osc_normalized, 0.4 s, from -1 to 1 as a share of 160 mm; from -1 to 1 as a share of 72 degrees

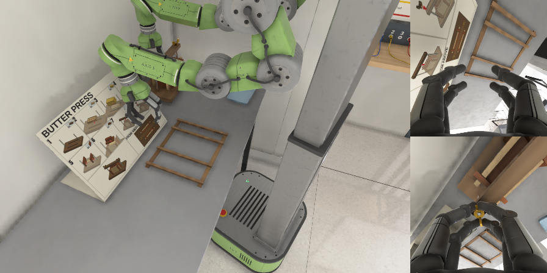R 585 70 170, 0 0 -100, -51 -86 0, 0, tips 18 -9 146, 18 4 145, -18 11 145, -18 -2 145. L 376 309 160, -27 -7 -96, -78 -57 26, 46, tips 18 30 146, 18 -31 147, -18 -31 146, -18 31 146. Base. Camera -200 742 819, 41 -54 -74, -79 -61 0

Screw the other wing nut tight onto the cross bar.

[0.001, 0.005, -0.001, -0.004, -0.006, -0.621, 1.00, 0.000, 0.000, 0.000, 0.000, 0.000, 0.000, 0.000, 0.000, 0.000, 0.000, 0.000, 0.000, 0.000, 0.000, 0.000, 0.000, 0.000, 0.000, 0.28, 0.000, 0.000, 0.000, 0.000, 0.000, 0.000, 0.000, 0.000, 0.000, 0.000, 0.000, 0.000, 0.000, 0.000, 0.000]
